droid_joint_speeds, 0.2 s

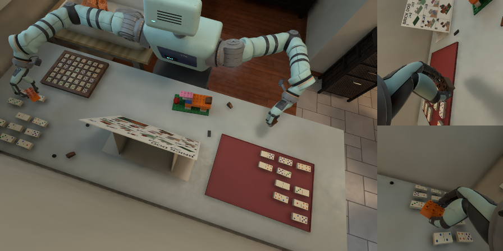R joints -9 86 42 97 99 -62 55, 544 -551 859, 28 27 -92, 87 -48 12, 26, tips 13 19 104, 17 57 105, 4 57 105. L joints -51 58 82 129 127 -72 -24, 324 502 862, 20 27 -94, -82 58 0, 26, tips 12 -19 104, 17 -58 105, 3 -58 105. Torso joints 74. Base. Camera 777 199 1597, -39 -6 -92, -30 95 6

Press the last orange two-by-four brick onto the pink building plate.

[-0.05, -0.06, 0.21, 0.46, 0.29, -0.19, -0.12, 0.86, 0.000, 0.000, 0.000, 0.000, 0.000, 0.000, 0.000, 0.000, 0.000, 0.00, 0.00, 0.00, 0.00, 0.00, 0.00, 0.00, 0.86, 0.000, 0.000, 0.000, 0.000, 0.000, 0.000, 0.000, 0.000, 0.000, 0.000, 0.000, 0.000, 0.00]
